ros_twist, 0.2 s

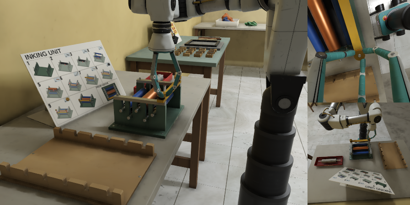R 379 6 153, 0 0 -100, -64 76 0, 22, tips 0 -17 198, 19 7 199, -4 16 197. Camera 179 836 457, 24 -90 -37, -97 -26 0

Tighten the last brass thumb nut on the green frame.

twist: {linear: {x: 0.000, y: 0.000, z: 0.000}, angular: {x: 0.00, y: 0.00, z: 0.00}}
gripper: {position: 0.011}
thumb: {thumb_x: -0.013, thumb_y: -0.142, thumb_z: 0.067}
index: {index_x: 0.229, index_y: 0.028, index_z: 0.138}
middle: {middle_x: -0.084, middle_y: 0.201, middle_z: 0.120}
